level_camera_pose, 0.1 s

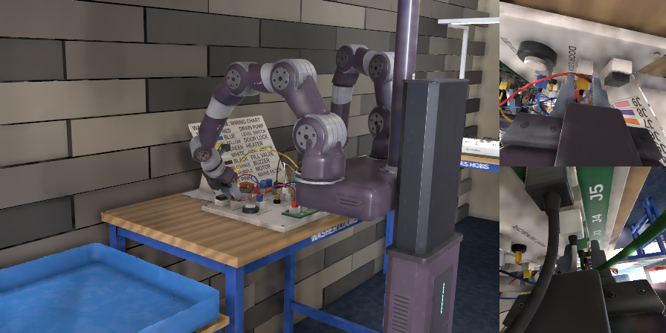R 208 437 1672, -41 78 -47, 76 0 -65, 26. L -47 435 1672, 42 76 50, -76 0 65, 26. Base. Camera 479, 0 20 98, 100 -1 0
R552609668459578453576500435026 L488609668542576550424500565026 B500500500

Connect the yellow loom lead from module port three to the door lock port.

R552609668459578453576500435032 L488608668542576550424500565032
